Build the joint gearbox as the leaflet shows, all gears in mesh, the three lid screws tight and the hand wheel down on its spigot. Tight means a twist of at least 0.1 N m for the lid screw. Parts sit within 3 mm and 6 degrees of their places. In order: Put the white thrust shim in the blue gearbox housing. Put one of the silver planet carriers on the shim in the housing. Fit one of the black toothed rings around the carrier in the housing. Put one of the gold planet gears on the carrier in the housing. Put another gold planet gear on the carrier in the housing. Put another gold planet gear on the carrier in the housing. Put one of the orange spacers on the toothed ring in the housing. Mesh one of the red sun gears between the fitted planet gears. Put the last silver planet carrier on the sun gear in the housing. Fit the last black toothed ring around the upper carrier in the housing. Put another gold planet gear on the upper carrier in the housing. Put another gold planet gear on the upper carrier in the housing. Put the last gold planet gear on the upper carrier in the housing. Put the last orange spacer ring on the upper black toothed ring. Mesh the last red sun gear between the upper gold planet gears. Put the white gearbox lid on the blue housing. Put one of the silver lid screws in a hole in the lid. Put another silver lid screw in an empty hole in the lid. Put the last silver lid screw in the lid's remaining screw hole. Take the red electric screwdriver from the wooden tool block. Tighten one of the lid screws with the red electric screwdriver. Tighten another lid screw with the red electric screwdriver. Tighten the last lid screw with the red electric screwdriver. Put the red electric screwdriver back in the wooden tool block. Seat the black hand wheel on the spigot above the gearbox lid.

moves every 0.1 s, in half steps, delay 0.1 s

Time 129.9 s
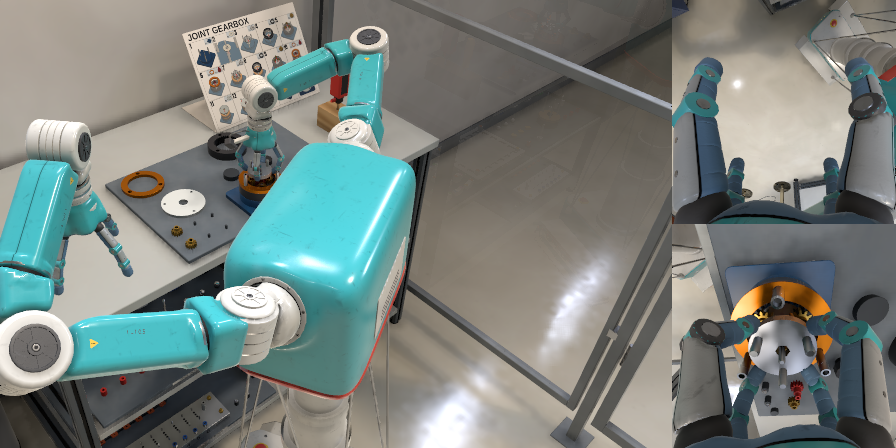C540 R470752599499600500508500600057t500463623i535500622m500533622r465500622e535681628 L415690446500600500533500594126t500573623i573500623m500427623r427500623e418671382

R502504501i485498496m501488497r514498497
R503506499i485498496m501488497r514498497
R501508498i485498496m501488496r514498496
R500506500i485498496m501487496r514498496
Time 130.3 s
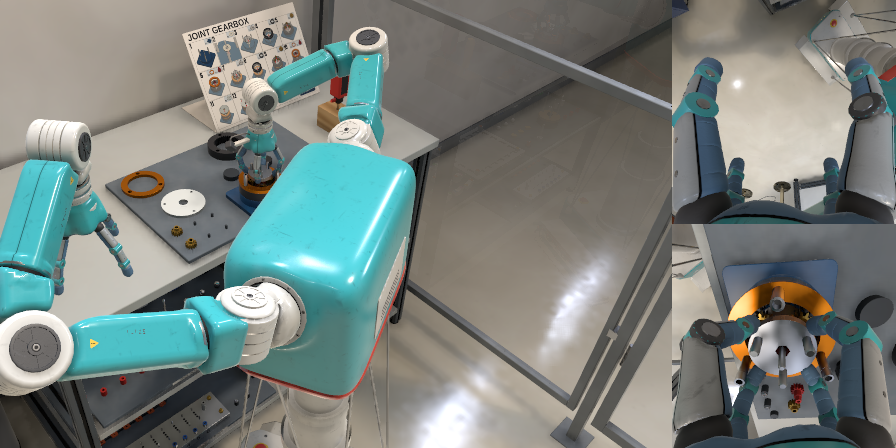C540 R470754599499600500508500600057t500463623i535500622m500533622r465500623e534682628 L415690446500600500533500594126t500573623i573500623m500427623r427500623e418671382

R500504500i485498496m501487496r514498496
R500504500i485498496m501488496r514498496
R500502500i485497496m501488496r514497496
R500500500i485497496m501488496r514497496
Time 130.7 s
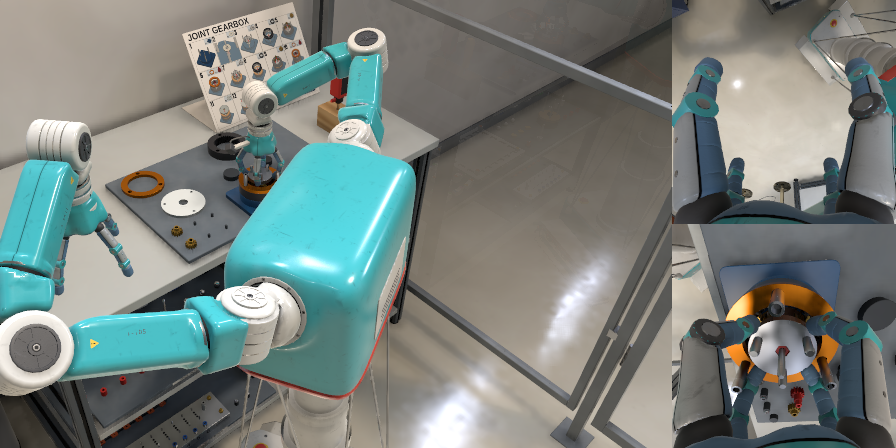C540 R470755599499600500508500600057t500463623i535500622m500533622r465500622e534682628 L415690446500600500533500594126t500573623i573500623m500427623r427500623e418671382

Ri485497496m501488497r514497496
Ri485497496m501488497r514497496
Ri485497496m501488497r514497496
R500498500i485497496m501488497r514497497
Ri485497496m501488497r514497497
Ri485497496m501488497r514497497
Ri486497496m501488497r514497496
Rt500507498i491498498m501493498r509498498
Rt500501500i498500500m500499500r502500500
Rt500499500i501500500m500501500r499500500
Rt500498500i503500500m500502500r498500500
Rt500497500i504500500m500503500r497500500
Rt500496500i504500500m500504500r496500500
Rt500497500
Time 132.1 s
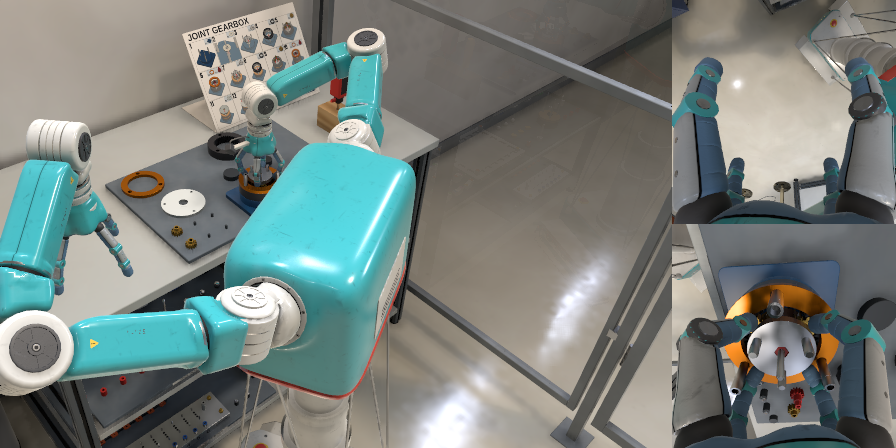C540 R470756599499600500508500600066t500458623i539500623m500538622r460500623e534682628 L415690446500600500533500594126t500573623i573500623m500427623r427500623e418671382

Ri503500500m500504500r497500500
hold
Rm500503501
R503484499i502500500
R503454499m500502501r499500501
R497430507t500494500i507500500m500507500r493500500
